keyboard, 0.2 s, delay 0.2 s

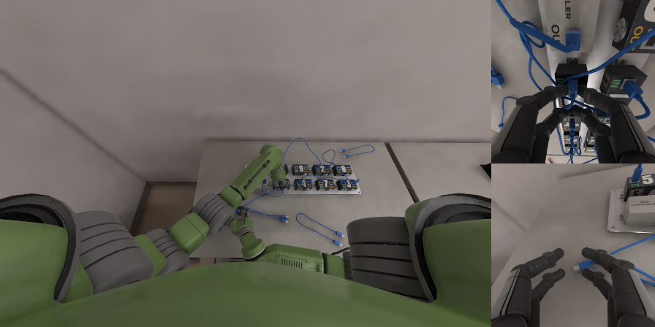R -54 782 184, -34 64 69, 94 22 26, 26, tips 18 -21 147, 18 21 147, -18 21 147, -18 -21 146. L 182 771 339, 33 94 -2, 2 1 100, 6, tips 19 10 145, 18 -12 142, -18 -5 147, -18 4 147. Base. Head 0 60. Camera 840, 0 87 50, 100 0 0

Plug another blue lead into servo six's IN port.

R> w1 L> r6 x6
